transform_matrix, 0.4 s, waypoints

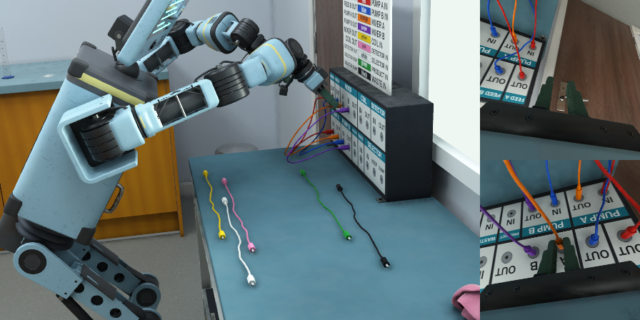R 731 26 1034, 64 1 -77, -2 100 -1, 13. L 629 222 1077, 62 10 -78, -15 99 1, 24. Base. Camera 220 -1929 1540, 11 94 -32, 99 -13 -6
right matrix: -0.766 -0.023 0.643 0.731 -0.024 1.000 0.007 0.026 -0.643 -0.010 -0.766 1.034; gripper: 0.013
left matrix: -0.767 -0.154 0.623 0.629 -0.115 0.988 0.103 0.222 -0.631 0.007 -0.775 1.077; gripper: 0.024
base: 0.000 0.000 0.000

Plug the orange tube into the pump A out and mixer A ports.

right matrix: -0.764 -0.021 0.645 0.746 -0.022 1.000 0.007 0.025 -0.644 -0.009 -0.765 1.034; gripper: 0.000
left matrix: -0.767 -0.153 0.623 0.630 -0.115 0.988 0.102 0.222 -0.631 0.007 -0.776 1.077
